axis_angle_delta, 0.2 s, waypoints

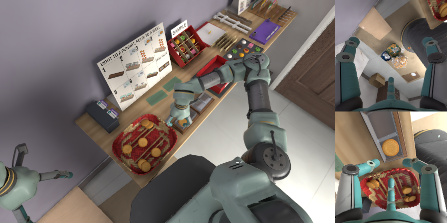R 399 -247 80, 3 -1 -100, -77 64 -3, 59, tips 0 -38 146, 33 19 147, -32 19 147. L 378 303 294, 0 0 -100, 0 -100 0, 142, tips 0 82 147, 71 -41 147, -71 -41 147. Base. Camera 109 100 873, 38 -37 -85, -63 -77 5

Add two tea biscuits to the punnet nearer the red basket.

right position: 0.5 4.2 0.0; rotation: -0.09 -0.23 0.97 12.2; gripper: 5.9; thumb: 0.0 0.0 0.0; index: 0.0 0.0 0.0; middle: 0.0 0.0 0.0
left position: 0.0 0.0 0.0; rotation: 0.07 -0.90 -0.43 0.1
base: 0.0 0.0 0.0
